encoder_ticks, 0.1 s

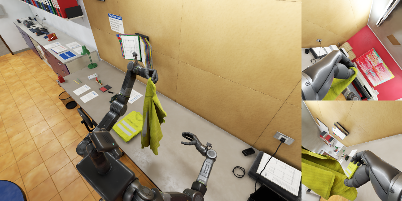R joints 46 35 -31 63 130 -72 6, 534 -165 347, -42 90 -6, 91 42 -2, 62, tips 15 8 125, 21 85 125, 4 85 125, -13 86 122, -28 89 109. L joints 101 6 -11 44 112 -92 55, 448 37 847, -74 -67 3, -67 74 0, 0, tips 12 -43 124, 22 -50 126, 3 -51 126, -12 -47 122, -27 -49 109. Torso joints 381. Base. Camera -107 -433 1359, 55 49 -68, 62 -78 -6
2566,2451,1696,2764,3530,1228,2113,62,15,8,125,21,85,125,4,85,125,-13,86,122,-28,89,109,3199,2122,1926,2553,3319,997,2677,0,12,-43,124,22,-50,126,3,-51,126,-12,-47,122,-27,-49,109,381,0,0,2048

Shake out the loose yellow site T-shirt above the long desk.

2593,2408,1680,2713,3541,1148,2091,62,15,8,125,21,85,125,4,85,125,-13,86,122,-28,87,109,3202,2114,1934,2547,3341,963,2679,0,21,-81,101,18,-26,113,5,-37,119,-12,-47,122,-27,-49,109,381,0,0,2048
